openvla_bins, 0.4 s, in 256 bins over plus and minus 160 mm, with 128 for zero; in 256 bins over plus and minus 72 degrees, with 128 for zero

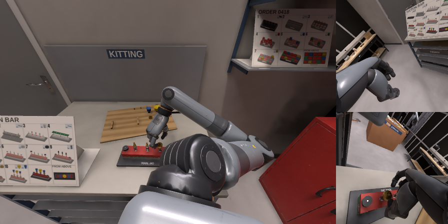R -42 140 562, 0 80 60, -66 45 -60, 20, tips 17 21 108, 26 71 109, 6 44 75, -13 40 67. L -456 404 -65, 0 80 60, 87 30 -40, 32, tips 17 -22 124, 26 -71 124, 6 -71 124, -13 -40 67. Base. Head -77 36. Camera 1415, 0 -80 -59

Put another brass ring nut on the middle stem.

114 94 167 128 140 137 62 128 128 128 128 128 128 128 128 128 128 128 128 128 128 128 128 128 128 85 128 128 128 128 128 128 128 128 128 128 128 128 128 128 128 128 128
